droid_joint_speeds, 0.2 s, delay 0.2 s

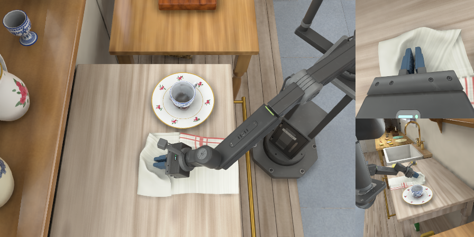R joints 8 77 43 -66 36 -90, 716 -218 28, 51 -61 -61, -77 -64 0, 7. Camera 862 46 1039, -27 -30 -92, -72 70 -2

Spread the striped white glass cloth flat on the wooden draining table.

[0.01, -0.01, 0.00, 0.02, -0.02, -0.05, 0.97]
